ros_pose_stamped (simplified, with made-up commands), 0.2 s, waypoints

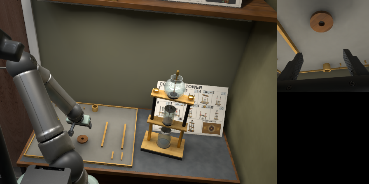R 491 50 901, 50 -5 -87, 9 100 0, 77. Base. Camera -553 -210 1910, 81 -2 -59, 4 -100 8
pose: {position: {x: 0.4910, y: 0.0499, z: 0.9012}, orientation: {x: 0.046, y: 0.965, z: -0.014, w: 0.259}}
gripper: {position: 0.0769}
base: {forward: 0.0000, left: 0.0000, turn_left: 0.000}

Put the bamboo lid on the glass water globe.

pose: {position: {x: 0.4907, y: 0.0508, z: 0.8683}, orientation: {x: 0.043, y: 0.965, z: -0.011, w: 0.260}}
gripper: {position: 0.0779}
base: {forward: 0.0000, left: 0.0001, turn_left: 0.000}
